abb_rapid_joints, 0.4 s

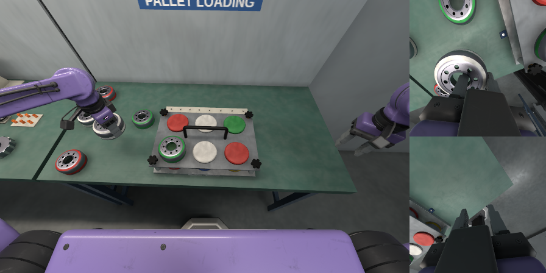R joints 147 105 48 117 -43 -138 103, 372 -469 194, 0 0 -100, -56 -83 0, 48. L joints 144 62 29 112 -48 -87 20, 460 339 163, 0 1 -100, -64 -77 -1, 40. Torso joints 804. Base. Head 0 57. Camera 120 1 646, 54 0 -84, 0 -100 0
T_ROB_R: MoveAbsJ [146.7,105.3,48.0,117.3,-43.2,-137.7,103.0], vmax, fine, tool0;
T_ROB_R: g_MoveTo 47.6;
T_ROB_L: MoveAbsJ [143.7,62.5,29.3,112.0,-47.8,-86.9,20.2], vmax, fine, tool0;
T_ROB_L: g_MoveTo 39.7;
Set_torso [803.9];
Set_base [0.0,0.0,0.0];
Set_head [0.0,57.2];

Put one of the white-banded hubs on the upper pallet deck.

T_ROB_R: MoveAbsJ [146.7,105.5,48.1,117.4,-43.1,-137.9,103.0], vmax, fine, tool0;
T_ROB_L: MoveAbsJ [142.5,47.9,37.8,119.9,-41.5,-81.1,34.8], vmax, fine, tool0;
T_ROB_L: g_MoveTo 27.6;
